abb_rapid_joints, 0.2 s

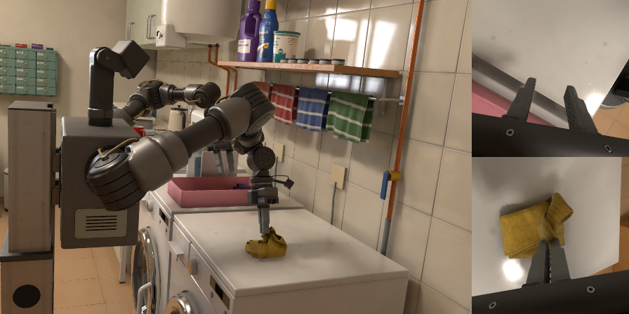R joints 120 -11 -125 85 -74 32 -7, 520 -66 926, 1 -33 -94, 4 -94 33, 4. L joints 126 52 -111 107 -69 28 -99, 520 301 1024, 13 -35 -93, -93 -36 0, 40. Torso joints 638. Base. Camera -50 -1242 1375, 36 92 -18, 93 -35 8
T_ROB_R: MoveAbsJ [119.5,-10.6,-124.9,85.0,-74.4,32.3,-6.9], vmax, fine, tool0;
T_ROB_R: g_MoveTo 3.8;
T_ROB_L: MoveAbsJ [125.7,52.2,-110.6,106.8,-68.7,27.9,-98.6], vmax, fine, tool0;
T_ROB_L: g_MoveTo 39.9;
Set_torso [637.9];
Set_base [0.0,0.0,0.0];

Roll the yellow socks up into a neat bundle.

T_ROB_R: MoveAbsJ [118.1,-12.9,-125.5,82.1,-75.1,32.7,-5.5], vmax, fine, tool0;
T_ROB_R: g_MoveTo 5.4;
